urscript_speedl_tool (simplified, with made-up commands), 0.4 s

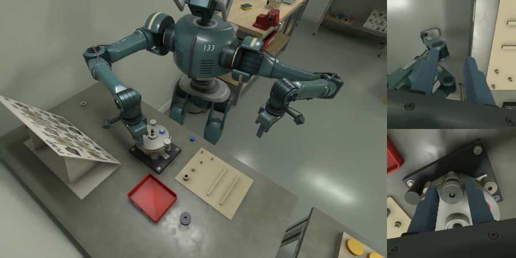R -177 639 457, 0 100 0, -64 0 76, 34. L 309 596 487, 0 100 1, -77 1 -64, 32. Base. Camera 777, 5 77 63, 100 -6 0

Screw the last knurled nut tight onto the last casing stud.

right: speedl(in_tool([0.000, 0.000, 0.000, -0.01, 0.02, -2.11]), a=5)
right: rq_move(176)
left: speedl(in_tool([0.000, 0.000, 0.000, 0.00, 0.00, 0.00]), a=5)
left: rq_move(180)
set_base([0.000, 0.000, 0.000])
